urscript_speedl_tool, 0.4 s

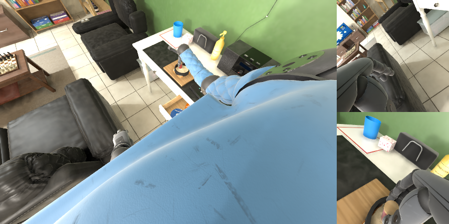R 94 603 706, -19 97 12, 55 0 83, 22, tips 16 25 124, 25 63 125, 6 63 124, -13 40 61. L -200 591 117, 0 100 0, 60 0 -80, 96, tips 17 13 122, 29 -106 123, 6 -107 125, -18 -107 121. Camera 1453, 0 90 44, 100 0 0

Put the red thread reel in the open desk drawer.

speedl(in_tool([0.006, 0.006, -0.015, 0.00, 0.00, 0.00]), a=5) # right
rq_move(236) # right
set_thumb([0.000, 0.000, 0.000]) # right
set_index([0.000, 0.000, 0.000]) # right
set_middle([0.000, 0.001, 0.003]) # right
set_ring([0.000, 0.003, -0.003]) # right
speedl(in_tool([0.000, 0.000, 0.000, 0.00, 0.00, 0.00]), a=5) # left
rq_move(0) # left
set_thumb([0.000, 0.000, 0.000]) # left
set_index([0.000, 0.000, 0.000]) # left
set_middle([0.000, 0.000, 0.000]) # left
set_ring([0.000, 0.000, 0.000]) # left
